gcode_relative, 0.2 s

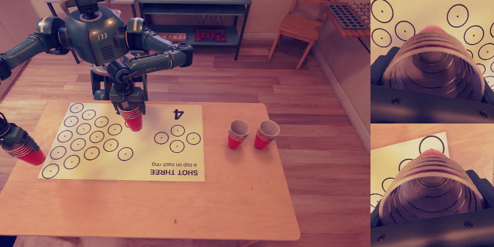R 610 -200 224, 0 0 -100, 0 -100 0, 94. L 473 230 297, 0 0 -100, 1 -100 0, 91. Base. Camera 1020 452 975, -58 0 -81, -1 100 1

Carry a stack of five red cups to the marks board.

T1 G91 G1 X6.5 Y-1.8 Z-31.5 A0.0 B0.0 C0.0 S91.0
T2 G91 G1 X0.0 Y0.0 Z0.0 A0.0 B0.0 C0.0 S88.3
